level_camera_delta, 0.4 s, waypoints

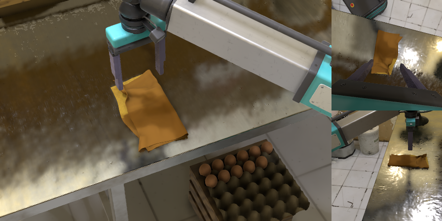R -74 968 934, 0 100 1, -89 1 -46, 98. Camera 1912, -1 76 65, 100 1 0

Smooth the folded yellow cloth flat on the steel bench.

R512496484499500500530
